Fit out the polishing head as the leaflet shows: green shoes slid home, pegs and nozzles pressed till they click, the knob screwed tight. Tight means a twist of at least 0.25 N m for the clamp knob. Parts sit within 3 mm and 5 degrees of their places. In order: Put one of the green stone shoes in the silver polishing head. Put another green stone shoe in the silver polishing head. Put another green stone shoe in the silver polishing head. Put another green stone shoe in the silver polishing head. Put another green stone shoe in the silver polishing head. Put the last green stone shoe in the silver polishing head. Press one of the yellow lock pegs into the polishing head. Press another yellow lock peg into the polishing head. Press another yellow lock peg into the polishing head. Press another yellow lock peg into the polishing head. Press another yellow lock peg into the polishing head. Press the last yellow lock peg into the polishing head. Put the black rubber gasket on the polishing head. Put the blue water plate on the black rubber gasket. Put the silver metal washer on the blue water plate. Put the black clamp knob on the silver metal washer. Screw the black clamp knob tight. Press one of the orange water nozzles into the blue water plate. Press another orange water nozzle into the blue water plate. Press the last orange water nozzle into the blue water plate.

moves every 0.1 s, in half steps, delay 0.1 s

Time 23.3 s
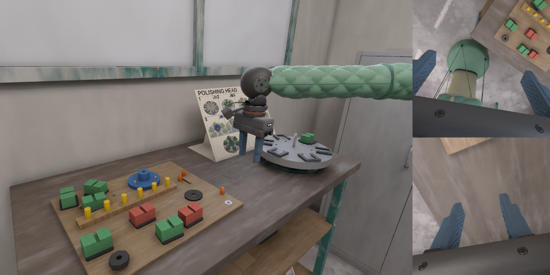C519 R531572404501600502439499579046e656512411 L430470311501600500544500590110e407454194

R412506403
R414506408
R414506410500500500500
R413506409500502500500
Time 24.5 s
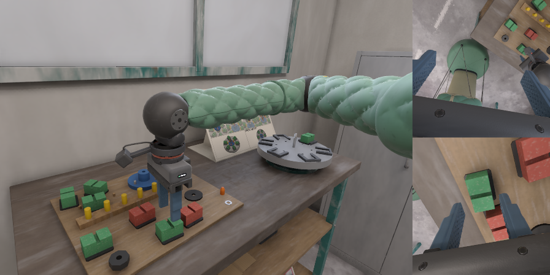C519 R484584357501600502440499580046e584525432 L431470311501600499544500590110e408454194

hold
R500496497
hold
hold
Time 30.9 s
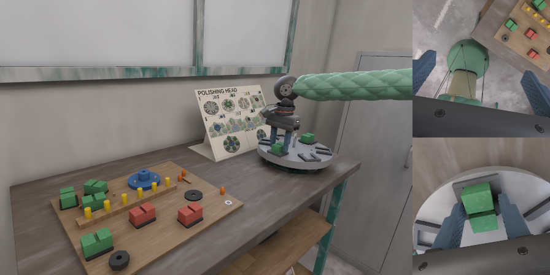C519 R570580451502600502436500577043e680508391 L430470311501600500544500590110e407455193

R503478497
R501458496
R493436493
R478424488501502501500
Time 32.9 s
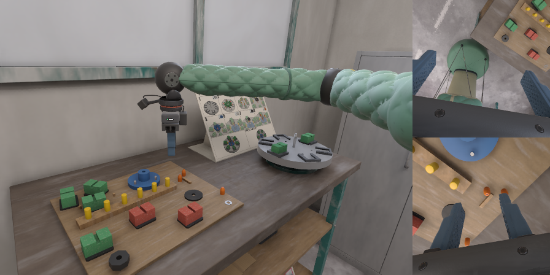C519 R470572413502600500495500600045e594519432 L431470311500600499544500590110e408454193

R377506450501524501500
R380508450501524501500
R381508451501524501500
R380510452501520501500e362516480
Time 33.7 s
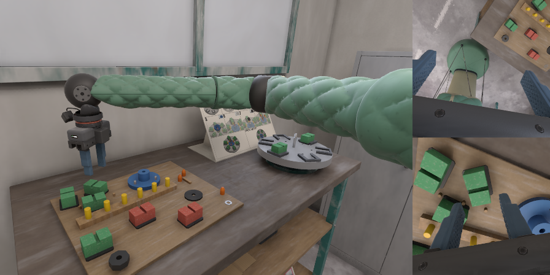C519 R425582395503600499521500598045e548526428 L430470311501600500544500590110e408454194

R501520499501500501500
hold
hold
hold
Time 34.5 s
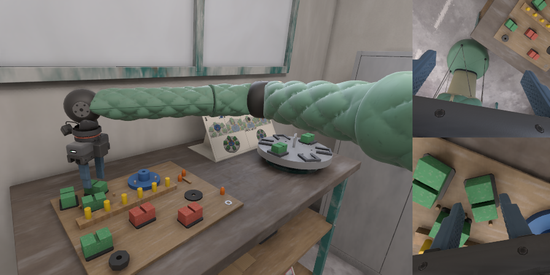C519 R425591395502600500521500598045e547530427 L430470311501600500544500590110e408454194

R500520497
R501504496500500500500
hold
R501494499
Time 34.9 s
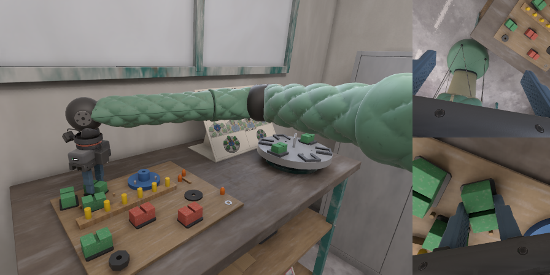C519 R425594395502600500521499598031e547532427 L431470311500600500544500590110e408454194

R503478500
R509460503
R529442511e516476507
R554434524
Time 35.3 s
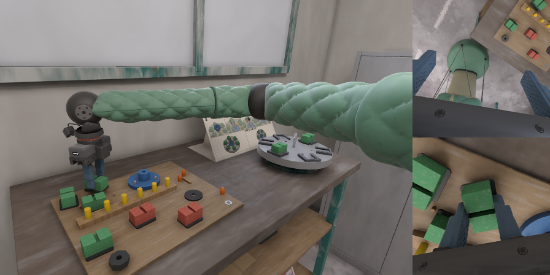C519 R428587397502600500521500598031e551528428 L430470311501600499544500590110e408454194

R585448539500502500500
R606470548
R613482552500502500500
R615484553500504500500e611486508
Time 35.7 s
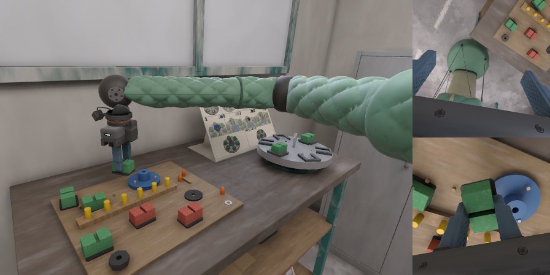C519 R450580407501600500522500597031e574524432 L431470311500600500544500590110e408454194

R616486555500504497500
R620484556500504497500
R623482559
R619480555500502500500
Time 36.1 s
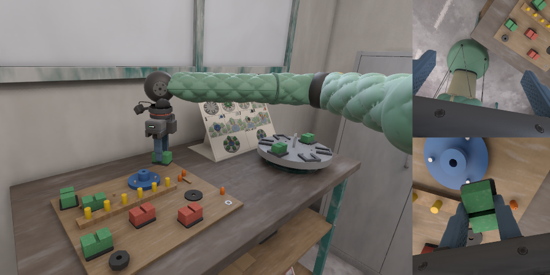C519 R476577420502600500525500597031e601520431 L431470311501600500544500590110e407454193

R622478555500504500500
R616478552500504500500
R619480555500504500500
R620482556500504497500
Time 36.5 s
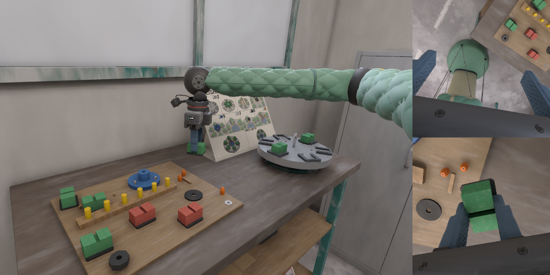C519 R502573433501600500528500596031e629516425 L431470311501600500544500590110e407454193

R615482556501504499500
R613484558500504500500e585486462
R616486555e580492460
R616484552500504500500
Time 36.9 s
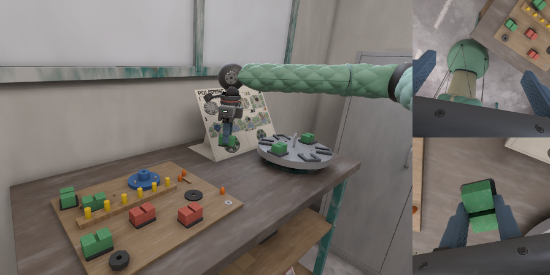C519 R528571445501600499530500595031e651512414 L431470311501600500544500590110e407455193

R616482552
R618484553501504499500
R619482552501504499500e558492456
R619480552e555498456
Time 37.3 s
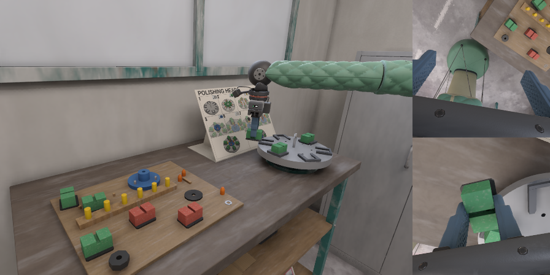C519 R554568458502600500533500594031e668509403 L431470311501600500544500590110e407455193

R615486553500502500500
R606496554
R585524541501502499500
R556548525
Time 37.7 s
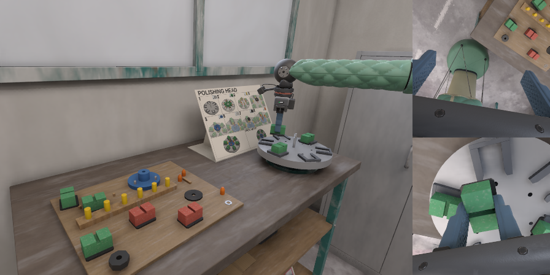C519 R577569469501600499534500594031e678507393 L431470311500600500544500590110e407454193

R526552511
R508540500e493508507
R500520497
hold
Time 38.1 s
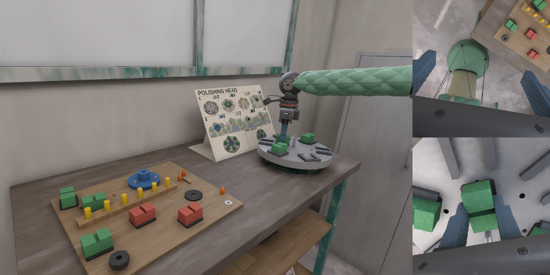C519 R580579471502600500534499594031e679508393 L430470311501600499544500590110e407455193

hold
hold
hold
R500496497
hold
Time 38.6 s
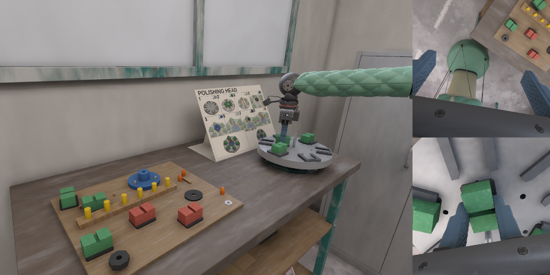C519 R580579471502600500534499594031e678507393 L431470311501600500544500590110e407455193

R497496497
hold
hold
hold
R504502498
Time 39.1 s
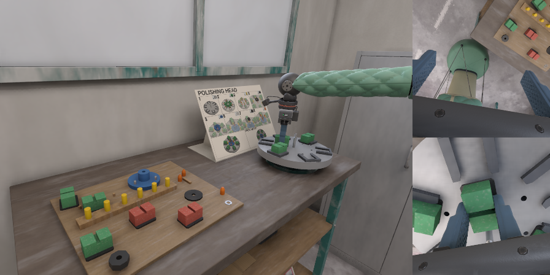C519 R579579471502600500534499594031e678507393 L431470311501600500544500590110e407455193

R504508498
R497504500
R487498502
R475498506
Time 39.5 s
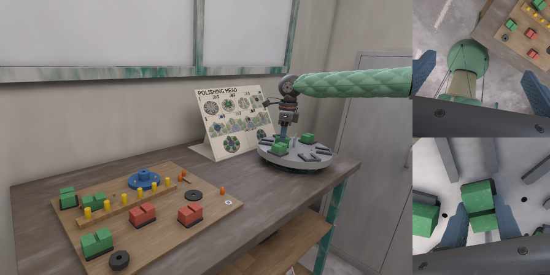C519 R579580471502600500534499594031e677507394 L431470311500600500544500590110e407455193

R466498509
R461498510
R462498511
R469496509
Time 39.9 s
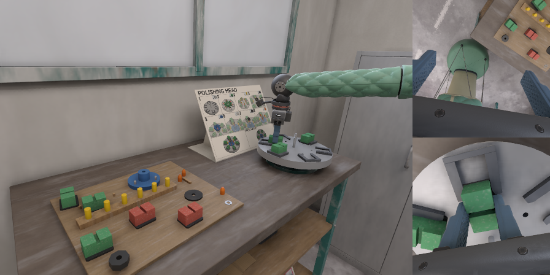C519 R572580474502600500534499594031e671508399 L430470311501600499544500590110e407455194

R476496505
R483496503
R489496500
R496496499
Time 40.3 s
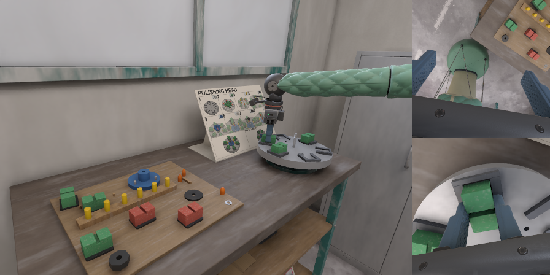C519 R567580475502600500535499594031e668509402 L431470311500600500544500590110e407455193

hold
hold
R500496497500500500500
hold
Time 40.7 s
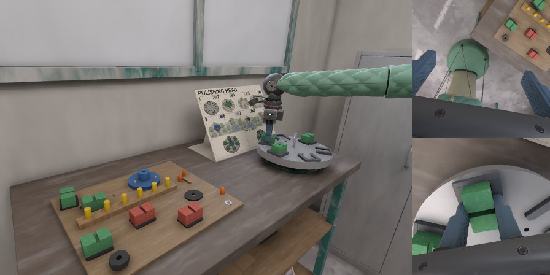C519 R567580475503600500535499594031e668509402 L431470311500600500544500590110e407455193

hold
hold
R500496497501500501514
R500496497501500501512
hold
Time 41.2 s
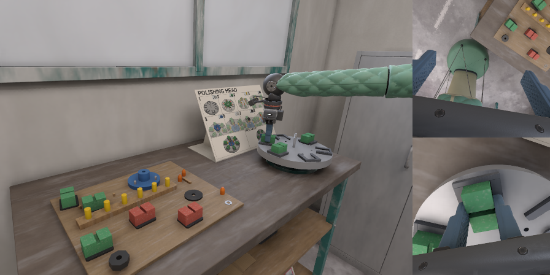C519 R567580475503600500535499594037e668509402 L431470311501600500544500590110e407455193

hold
hold
R500482497
R499464499
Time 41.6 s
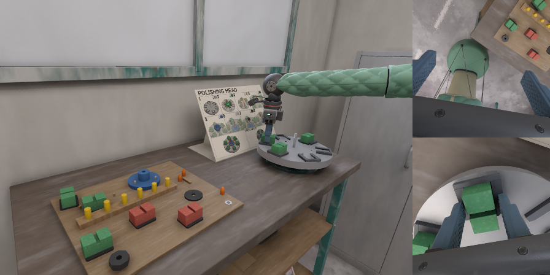C519 R566579475502600500535499594043e668509402 L430470311501600500544500590110e407455193

R491442495
R484428488
R457440470499502501500
R428468451499504501505
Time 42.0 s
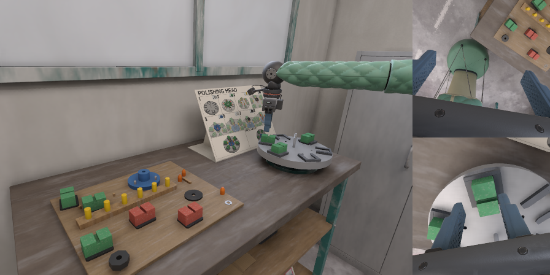C519 R562567473502600500535500594043e667508403 L431470311500600500544500590110e407455193

R403490439500506500500e443514543
R393502435500510500500e438516546
R392506434500514500500e431514547
R393506429500514500497e426518549
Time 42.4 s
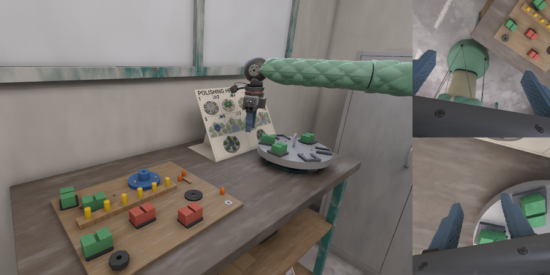C519 R539567459502600500542499591048e656511411 L430470311501600499544500590110e407454194

R390508427500514500500
R388504430500516500500
R389504431500516500507
R389504428499514501500
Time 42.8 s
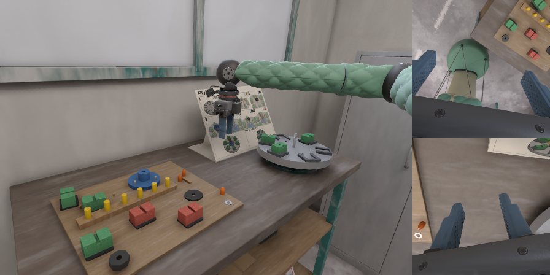C519 R514569444502600500553499585045e638514421 L431470311500600500544500590110e407454193

R395504431499514501500
R393504432501514501500
R393502432501514501500
R391504432500514500500e381514530
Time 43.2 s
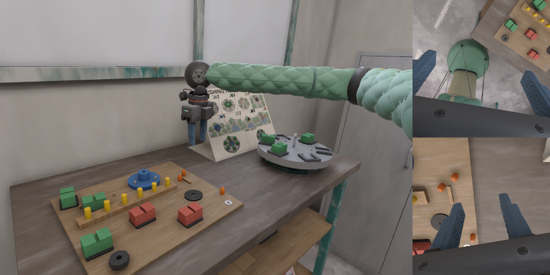C519 R490570429502600500562499579045e616518429 L430470311500600499544500590110e407454193

R390504430500516500500e376514523
R389502428500516503500e372520516
R392506428499514501500e372518511
R393504432500514500500
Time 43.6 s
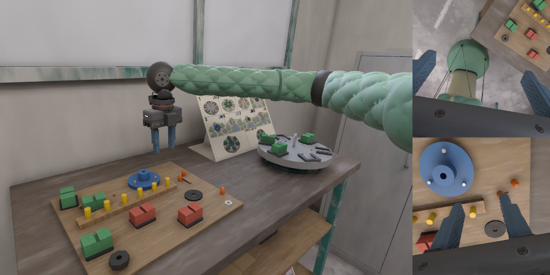C519 R465572415502600499570499571045e590521432 L430470311501600500544500590110e407454194

R389504431501514501500
R389506431501514501500
R389506428500516500500
R388504424499516501500e361516476
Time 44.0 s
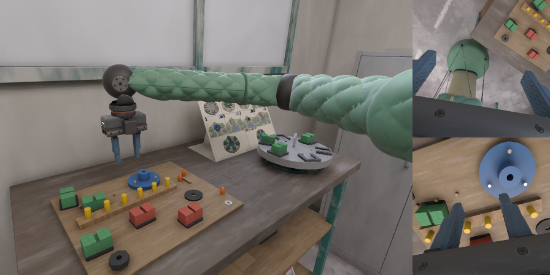C519 R440574400502600499578499562045e562525431 L430470311500600499544500590110e408454194

R390504427500512503500e370510471
R396506429501510501500e377508467
R414518443501508501500
R429534452
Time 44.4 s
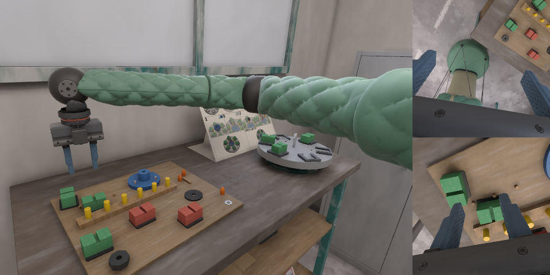C519 R417577385502600499583499556045e538526425 L430470311501600500544500590110e408454194

R460540473
R487536490
R500522497
R503506497500502500500
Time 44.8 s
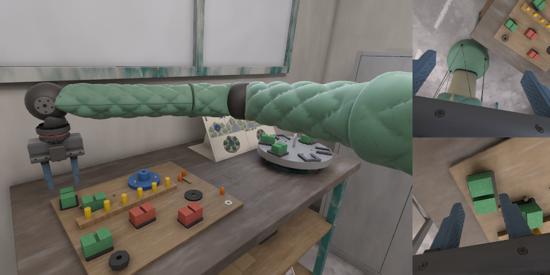C519 R412585382502600499583499555045e532530422 L431470311500600499544500590110e408454194

R501498496
hold
hold
R501496499
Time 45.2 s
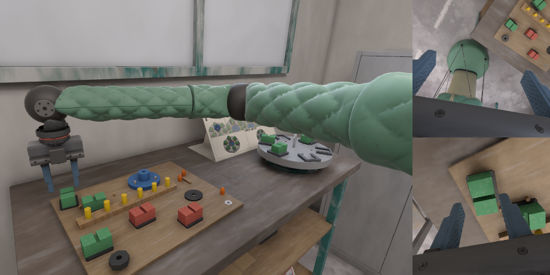C519 R411586381502600499584499555045e532530422 L430470311501600500544500590110e408454194

hold
R506494500
R506494500
hold
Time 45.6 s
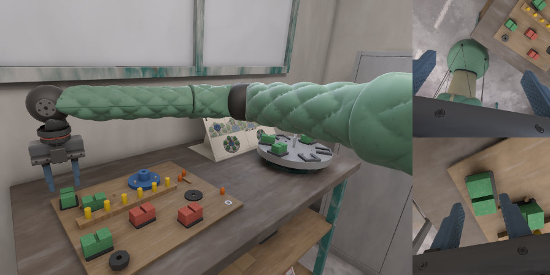C519 R412585382502600499584499554045e532530422 L431470311500600499544500590110e408454194

hold
R500514497
R501530499
R501538499
